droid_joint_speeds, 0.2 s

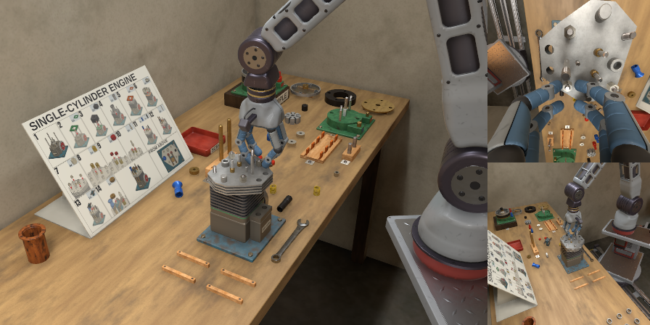R joints 28 14 122 -6 44 5, 660 -218 188, -3 -6 -100, 87 -49 0, 17, tips 19 -17 147, 18 17 147, -18 16 147, -18 -16 147. Torso joints 399. Base. Camera 755 753 761, -5 -85 -52, -100 6 0

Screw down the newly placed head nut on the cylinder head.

[0.04, 0.00, 0.00, 0.08, 0.01, 0.19, 0.93, 0.000, 0.013, -0.006, 0.000, -0.016, -0.006, 0.000, -0.018, -0.004, 0.000, 0.026, -0.006, 0.000, 0.000, 0.000, 0.00]
